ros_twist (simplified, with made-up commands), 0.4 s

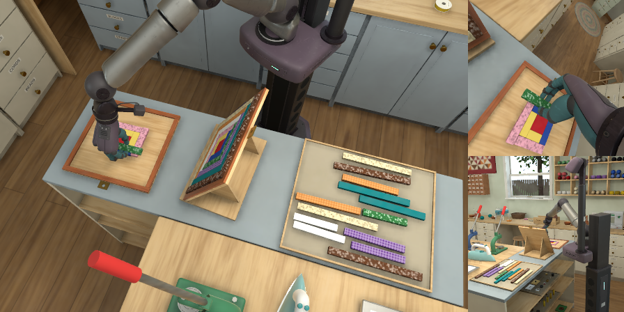R 687 -60 969, -26 -13 -96, 84 45 -30, 17, tips 15 30 124, 24 62 125, 7 62 125, -10 42 56, -22 42 51. Base. Camera 819 525 1894, -33 -31 -89, -70 72 1

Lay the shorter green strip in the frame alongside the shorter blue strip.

twist: {linear: {x: 0.044, y: -0.044, z: -0.063}, angular: {x: 0.00, y: 0.00, z: 0.00}}
gripper: {position: 0.002}
thumb: {thumb_x: 0.003, thumb_y: 0.002, thumb_z: 0.001}
index: {index_x: 0.002, index_y: 0.003, index_z: 0.001}
middle: {middle_x: 0.000, middle_y: 0.000, middle_z: 0.000}
ring: {ring_x: 0.000, ring_y: 0.002, ring_z: -0.002}
little: {little_x: 0.000, little_y: 0.000, little_z: 0.000}
cmd_vel: {linear: {x: 0.000, y: 0.000}, angular: {z: 0.000}}
